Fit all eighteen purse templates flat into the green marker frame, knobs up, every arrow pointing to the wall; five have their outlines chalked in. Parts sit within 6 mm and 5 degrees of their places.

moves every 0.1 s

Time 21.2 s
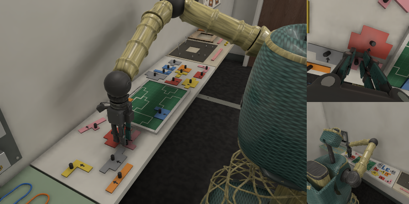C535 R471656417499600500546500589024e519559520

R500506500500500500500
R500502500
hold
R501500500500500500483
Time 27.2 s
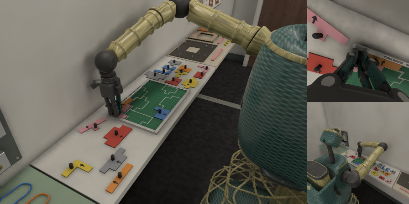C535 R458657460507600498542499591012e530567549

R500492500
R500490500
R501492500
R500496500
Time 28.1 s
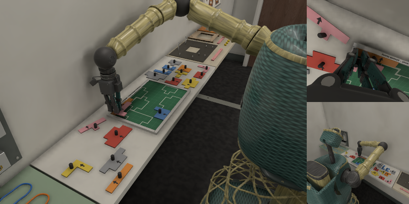C535 R458654460507600498542499591012e531565549

R502504500500500501500
R503507501
R502508501500500501500
R500506500
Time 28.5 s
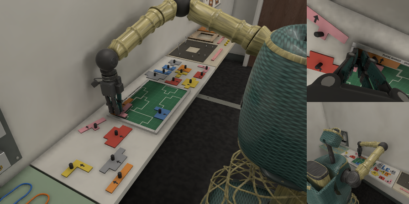C535 R459656461506600498541499591012e531565550

R499504499
R498502499
hold
R499501500
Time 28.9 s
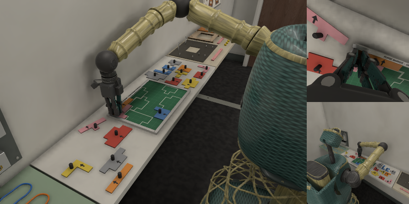C535 R458657460506600498541499591012e531566549

R500501500
R500502500
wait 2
R500502500501500500515
R500502500501500500509
hold
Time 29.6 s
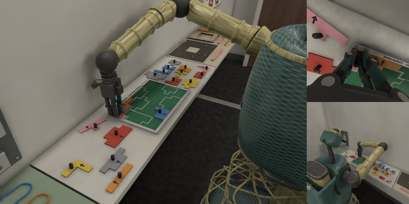C535 R458657461506600498542499591026e531566549

hold
hold
hold
R501498500500500500507
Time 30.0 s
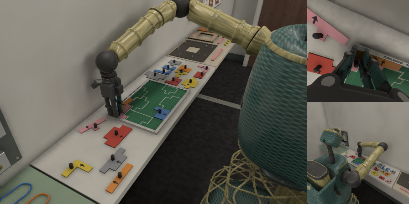C535 R458657460505600498541499591021e531566549

R501492500
R499482498500502500500
R495473495501505501500
R487474488501509502500
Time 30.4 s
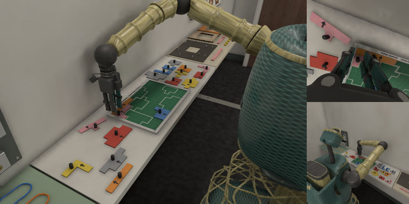C535 R457649459504600499546499589028e531562548

R476482478502513503500
R469493471503515504500
R466501468503516504500
R470506472503514504500
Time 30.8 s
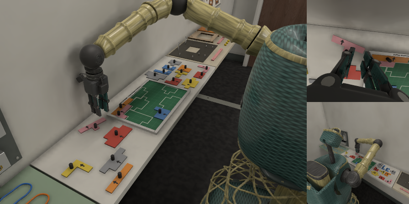C535 R443646447499600502565499576028e525559534

R476511478503511504500
R484512485502507503500
R492511492
R497507497
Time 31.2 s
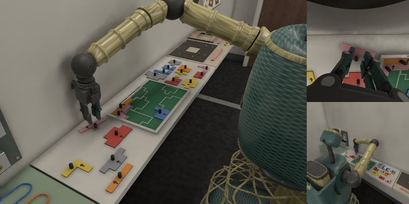C535 R438651441497600505571499570028e520562523

R499503499
hold
hold
R500500501
hold
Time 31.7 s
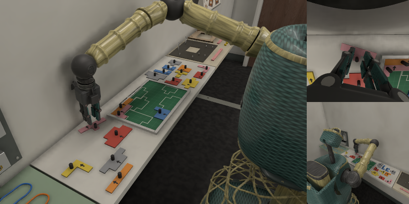C535 R437651441496600505571499571028e519562523

hold
R501507500
R502513501500501500496
R501515501
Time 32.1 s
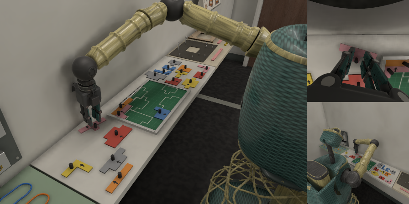C535 R438654442496600505571499570025e519563523

R500511500
R500506499
hold
hold
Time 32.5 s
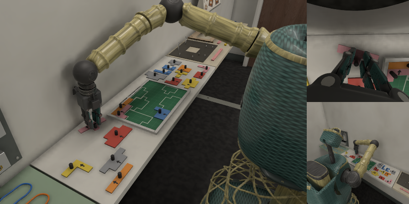C535 R438657442496600505572499570024e519565523

R501500500500500500483
hold
hold
hold
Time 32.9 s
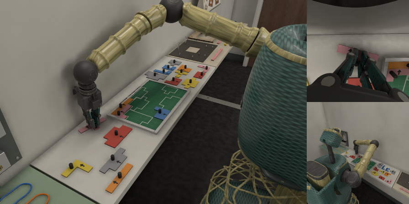C535 R438657442496600505572499570012e519565523

R500495500
R500488500
R502479501500499500500
R507470503500498500500
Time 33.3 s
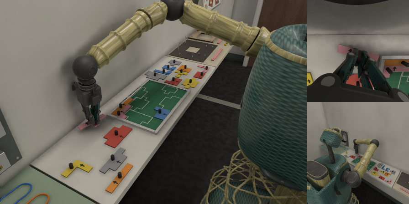C535 R438651442496600505571499571012e520563524

R518470510500497500500e515477517
R533479518500495500500e521477529
R542489523499494500500
R545496526500494499500
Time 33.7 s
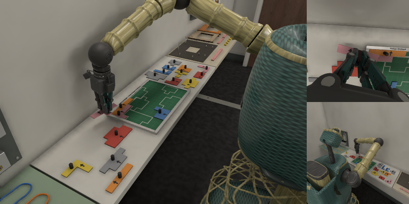C535 R450643449495600504566501575012e528553535

R546499526500495498500
R546501525500495499500
R546500525500494499500
R546500525500494499500
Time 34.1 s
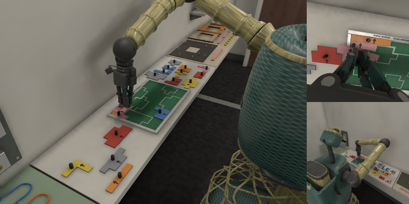C535 R470643460495600503559500580012e540549552

R546500525500495499500
R546500526500495499500
R546502525500494498500
R544504524500494498500
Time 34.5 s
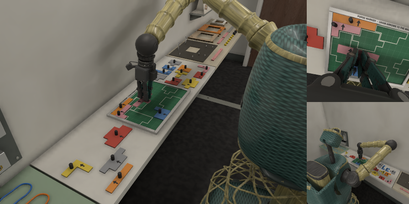C535 R490643471495600502553501585012e553547566

R538506521501495499500
R530509517501496499500
R520510511
R510509506500499499500
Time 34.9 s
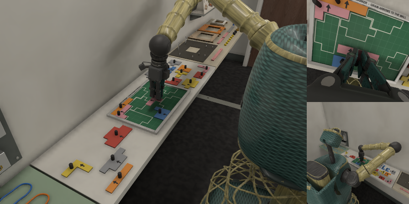C535 R503647478495600503547500588012e562548575

R504506502
hold
hold
hold
R500510501
